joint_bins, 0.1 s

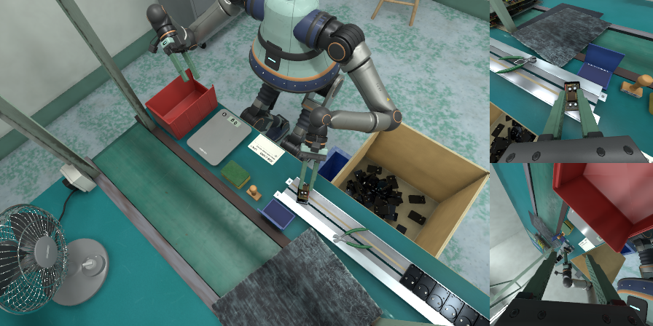R joints 46 31 -8 114 -91 98 113, 436 -120 225, 23 79 -57, -76 -22 -61, 58. L joints 3 54 0 132 -158 91 61, 446 404 71, 65 34 -68, 53 -85 8, 21. Torso joints 204. Camera 789 553 964, -27 -36 -89, -68 73 -9

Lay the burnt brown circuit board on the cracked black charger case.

128 128 128 128 128 128 128 184 128 128 128 127 128 126 128 0 128
